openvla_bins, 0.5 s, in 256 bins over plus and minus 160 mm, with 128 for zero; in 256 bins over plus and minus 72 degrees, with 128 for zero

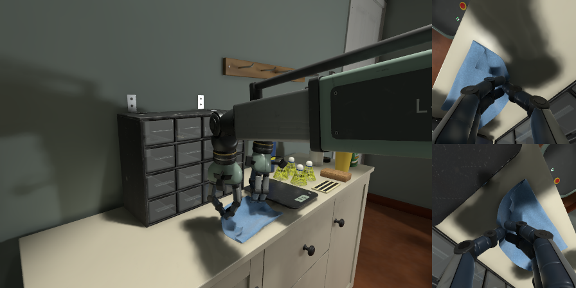R 121 167 717, -11 98 19, 15 21 -97, 0, tips 0 -7 143, 12 8 144, -12 8 145. L 25 183 630, 1 95 31, -97 -6 23, 0, tips 0 6 146, 12 -6 148, -12 -6 148. Camera 1153, 1 -98 -20

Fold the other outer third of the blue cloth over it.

132 123 123 130 118 129 0 128 128 128 128 127 128 128 128 128 131 125 123 130 137 132 0 128 128 128 128 128 128 128 128 128
